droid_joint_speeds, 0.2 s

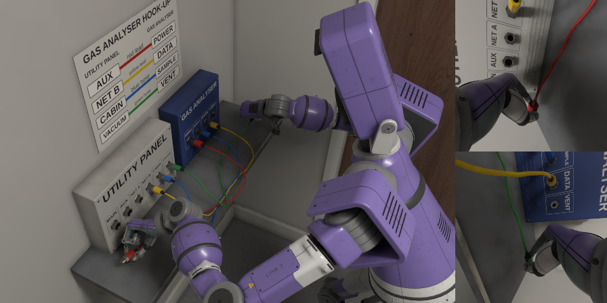R joints 41 44 -19 106 6 -71 -4, 549 -390 50, 18 -66 -73, 96 28 -2, 4, tips 15 33 124, 16 61 125, 7 45 64, -10 42 57. L joints 71 48 -60 100 10 -75 20, 591 310 50, 18 66 -73, -96 28 1, 7, tips 15 -32 124, 15 -64 125, 6 -45 62, -10 -44 55. Torso joints 449. Base. Camera 23 821 1108, 34 -65 -68, -89 -46 0

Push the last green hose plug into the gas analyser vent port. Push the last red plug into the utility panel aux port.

[-0.13, 0.48, 0.03, 0.22, 0.87, 0.67, -0.65, 1.00, 0.000, 0.012, -0.005, 0.000, -0.013, -0.001, 0.000, 0.000, -0.008, 0.000, 0.009, -0.003, -0.03, 0.46, 0.01, 0.41, 0.40, 0.76, -0.59, 1.00, 0.000, 0.000, 0.000, 0.000, 0.000, 0.000, 0.000, 0.000, 0.000, 0.000, 0.000, 0.000, 0.000, 0.000, 0.000, 0.00]
